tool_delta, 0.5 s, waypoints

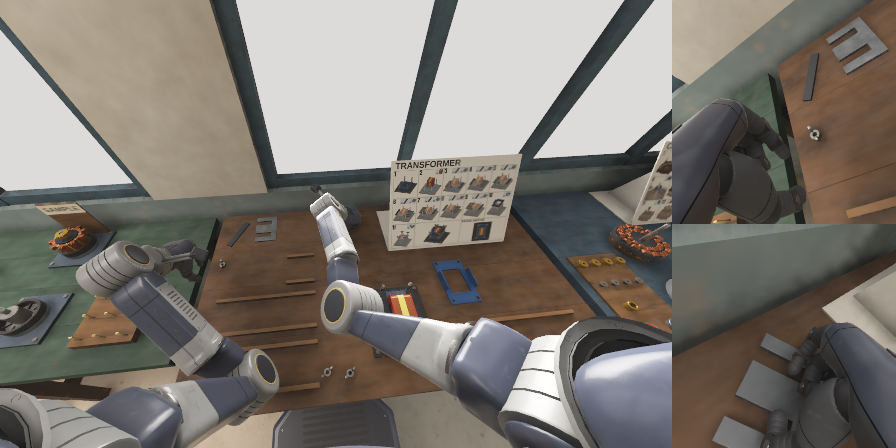R 31 652 559, -13 97 18, 84 1 54, 22, tips 16 21 107, 17 73 107, 6 43 74, -10 40 66, -22 39 60. L -360 523 290, 0 100 -1, 26 0 -97, 17, tips 15 -24 124, 15 -69 125, 7 -43 74, -10 -40 66, -21 -39 59. Base. Camera 1455, 0 76 65, 100 0 0

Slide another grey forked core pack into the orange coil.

R499500502501500500501t500499499i499500500m500500500r500500500l500500500 L500500500500500500499t500500500i500500500m500500500r500499499l500500500 B500500500
